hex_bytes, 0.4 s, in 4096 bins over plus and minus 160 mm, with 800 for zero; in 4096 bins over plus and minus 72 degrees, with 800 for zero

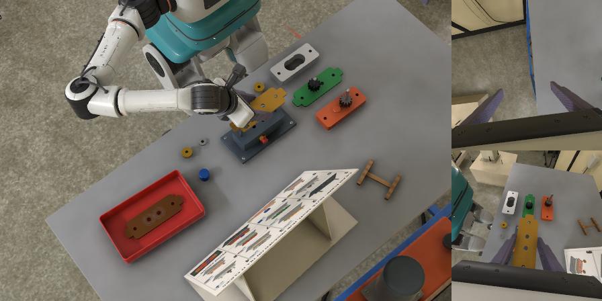R -1 1510 850, 45 82 36, 62 0 -79, 56. L 511 1504 1215, 0 100 0, -76 0 -65, 128. Base. Camera 2562, -5 90 43, 100 6 0

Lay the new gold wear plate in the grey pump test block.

7DF7FF830800800800A4F800800800800800800000800800800
